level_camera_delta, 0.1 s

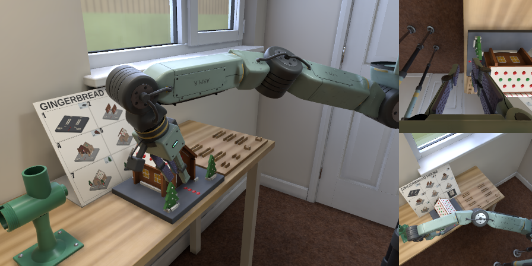R -49 331 562, 26 88 39, -82 -2 58, 26. Base. Camera 475, 0 38 92, 100 0 0

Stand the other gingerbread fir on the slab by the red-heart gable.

R531474472500500499500
